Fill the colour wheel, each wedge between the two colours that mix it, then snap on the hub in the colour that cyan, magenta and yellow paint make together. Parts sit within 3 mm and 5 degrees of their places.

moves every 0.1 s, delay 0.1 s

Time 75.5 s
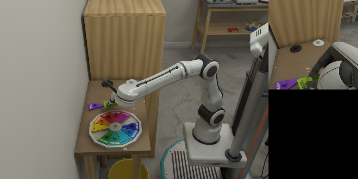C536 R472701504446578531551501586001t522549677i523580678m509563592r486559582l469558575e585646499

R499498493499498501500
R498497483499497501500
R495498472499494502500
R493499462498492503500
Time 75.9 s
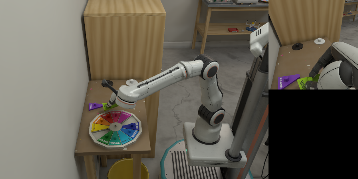C536 R470701496443577527546503589001t522549676i523581678m509563593r486559583l470558575e584646497

R491499454498491504500i501494498
R490500449497490504500t500506498i501493498m500500499r500501499
R489502448497489504500t500507498i501492498m500500498r500501498l500501498
R490504453497489503500t501508497i502491497m500501497r500501497
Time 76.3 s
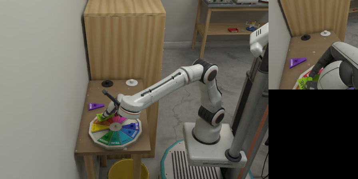C536 R465701477437575518535507593001t522549676i523580678m509563593r486560583l470558575e582648493

R492509459497490503500t501509498i502490497l500501498
R495512472497493503500t501511497r499501498
R498512486498496502500i501490497m500500499
R500508496
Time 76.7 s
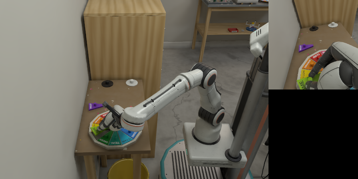C536 R461706460432573509524511596001t521550676i523580678m509564590r485561580l469559573e580651487

R500503500
Rt501509498i501491497m500500499l500500499
Rt501505498i501495498
Rt501504499i501496499m500499501r500500501l501500501
Rm500499503r500499502l501499502
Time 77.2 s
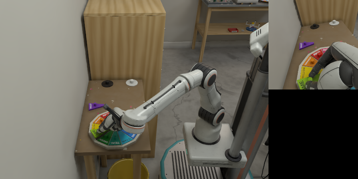C536 R461707460432573508523511597002t521549676i523580678m510564589r485561580l468559572e580650487

Rr500499502l501499503
R501498502m500500503r500499502l501499502
hold
hold
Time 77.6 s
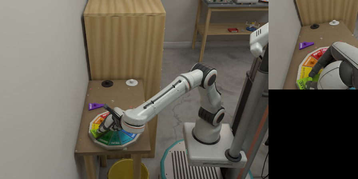C536 R461707460432573508523511597001t522549676i523580679m510563593r485560583l469558575e580650487

hold
R501500499501501499500
R502501498502502498500
R502504499
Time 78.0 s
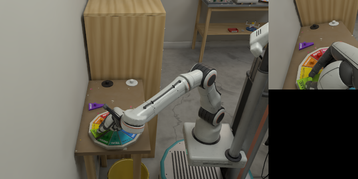C536 R462707460433574510524509596001t522549676i523580679m510563594r485559583l469558575e579651486

R501506501
R502505502501500499500
R503502503502500497500t501503499i500497499
R502502501503500495500t500501500i500499500
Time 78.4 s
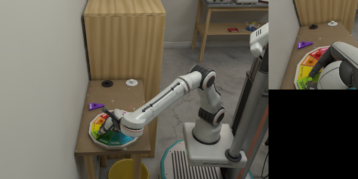C536 R462709460434575511525508597001t522549676i523580679m510563594r485559583l469558575e579652485

R499503499504500493500t500499500i500501500
R498502499503500495500t500499500i500501500
Rt500498500i500502500
Rt500497500i500503500
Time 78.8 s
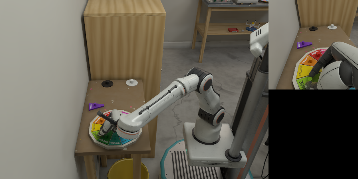C536 R462711460440579514525501597004t522548677i523582679m510563594r485559583l469558575e575654483

R501500501t500494500i499506500m500499502r500499502l500499501
Rt499494500i499506499m500498505r500498506l501498504
Rt499495500m499499507r500499507l501497504
R501499501t499497500i499503500m499500507r500499506l501498504
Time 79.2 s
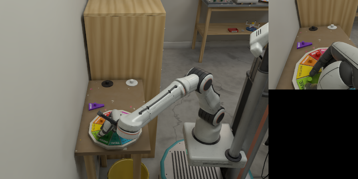C536 R462711460440579514525501597010t522543676i522587678m510562598r486558587l469556578e575654483

R501498501t499497500m500499504l501500502
R501496501i500499500m500500503r500500503l501500503
R500490501t499499501i500499500m500500503
R499483506501501500500i500503500r500500502l500500502
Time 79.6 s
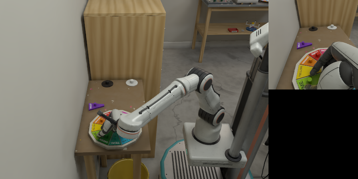C536 R462710460440579514525501597014t521540676i522589678m509561604r486557592l470555582e575654483

R496479518501503500500t500501500i499503500l500501502
R492480532500506500500t500502500
R488486546500508500500
R486493553500509500500
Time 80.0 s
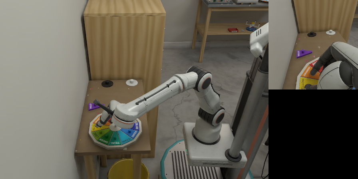C536 R459702470442579519531501595014t521541677i522591678m509561606r486557594l470555584e575654485

R485497556501510500500
R485499556501511500500
R485501557501511500500
R486503555501510500500
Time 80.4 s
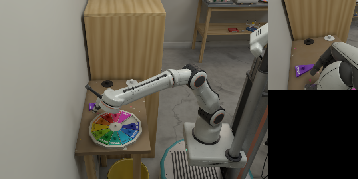C536 R452701498446579528547500588013t521542677i522591678m509562606r486557594l470555584e568655492

R489508546501509500500
R492512536501507500500
R496513520500504500500
R500510507
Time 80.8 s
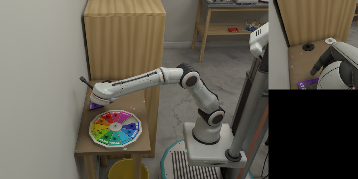C536 R448706514450580533556500583013t521542677i522591678m509562606r486557594l470555584e563657496

R501505501501500501500
hold
R501499500
hold
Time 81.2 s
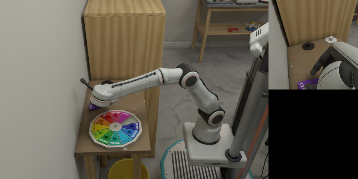C536 R448708514449579534556500583013t521542677i522591678m509562606r486557594l470555584e563657496

R501501501
R500505502
R500508502t500506500i500495500
R501509501
R501507500t500506500i501494500
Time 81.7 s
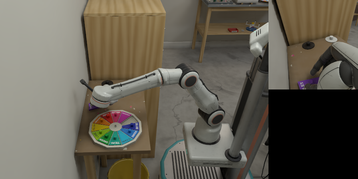C536 R448710515449579534556499583011t521543677i522590678m509561606r486557594l470555584e563657496

R501505500t500506500i501494500
Rt500506500i501495500
R501500501t500506500i500494500
Rt500503499i500496499
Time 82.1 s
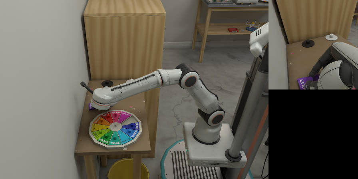C536 R448712515449579534556500583000t522551678i523583679m509561606r486557594l470555584e563657496

Rt500507497i501493497m500500496r500500497l501501497
Rt500508497i501492497m500499495r500500496l501501496
R501497501t500505498i501495498m500500495r500500496
R501489501m500500495r500500496l500501497
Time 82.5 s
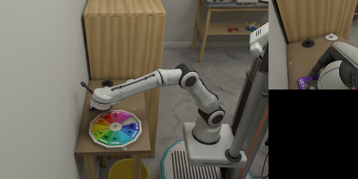C536 R448712515449579534556500583000t522551677i522582678m509561601r486557591l470556581e563657496

R502480500500498501500m500500495r500500496l500501497
R505474499499493501500m500500496r500501496l500501497
R507474499499489500500m500501497r500501497l500501497
R507481500500490500500t501506499m500501498r500501497
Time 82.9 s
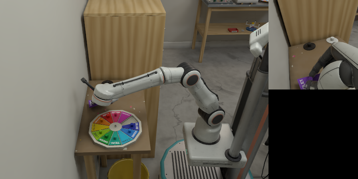C536 R449704514447579530550500587000t521551677i523582678m509562596r486558586l469558577e569653498

R505492500500493500500t501507498i501494498m500501497r500501497
Rt501509498i501493498m500501497r500501497l501500498
Rt501507498i501494498m500501496r500501497l500501497
Rt500505499i500496499m500500498r499502498l500500499
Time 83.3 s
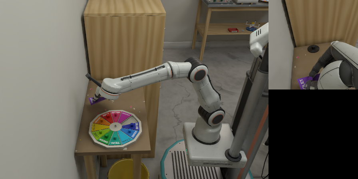C536 R450701514444579525542500591000t521551677i523582678m509564592r486559582l469558575e573651499

Rm500499501r499501500
R502498500500499501500r500500502l501499502
R503497500500496501500t501505498
R505497500500492500500
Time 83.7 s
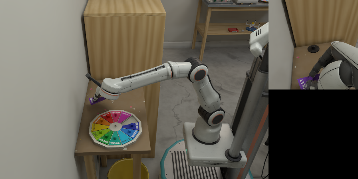C536 R450701513444579525541500591000t521551677i522582678m509563592r486560582l469558575e574650499

R508497499499487500500
R511497499499482501500t501506499i501493498
R514497498499477501500t501507498i501492497r500501499l500501499
R514498498499474500500t501508498i501491497m500501498r499501498l500501498
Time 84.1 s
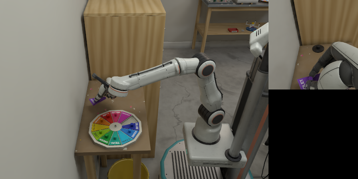C536 R453700512440579514524501597000t521551676i522582678m509563593r486560583l469558575e585645503

R514499497499473500500t501509497i501491497r499501497
R514499497498473500500t502511497i502490497m500501498l500501498
R514498497498473500500i502489497m500500498
R513498497498474500500r500501499
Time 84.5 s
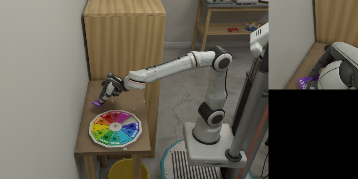C536 R459700509440579485478502598000t521552676i523582678m510564590r485560580l469559573e610641512

R512499497498475500500t501511497
R510498497499477501500
R509498498499479501500
R507498498499481500500
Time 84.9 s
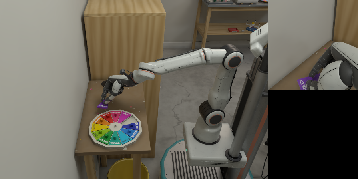C536 R463700506448578466448503585000t521552677i523581678m510564589r485561580l468560572e619641513

R506498498499483500500
R505498499499485500500
R505498499499486500500
R505498498499487500500
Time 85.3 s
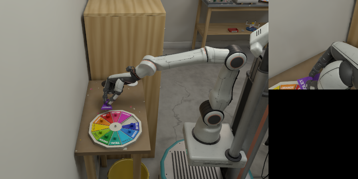C536 R466700504459578453428504569000t521552677i523581678m510564589r485561580l468560572e622641512

R505498497499486500500
R505499497499484500500
R505499497498483500500
R506499496498481500500
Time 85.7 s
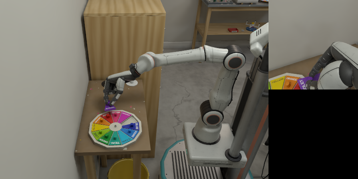C536 R469700502472578444413505549000t521552677i523581678m510564589r485561580l468560572e619641511

R506499495498479500500
R507498494498478500500
R507499494498476500500
R508499493499474500500
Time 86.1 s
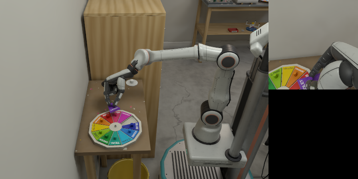C536 R473700499491577437402505520000t521552677i523581678m510564589r485561580l468560572e610641513

R508499492499473499500
R508499491498472498500
R509500490498472498500
R509500490498471498500
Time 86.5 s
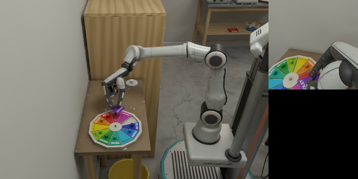C536 R478700495517577439402506480000t521552677i523581678m510564589r485561580l468560572e595642517

R510499489499471498500
R510500489499472498500
R510499488499472498500
R510500488499471498500
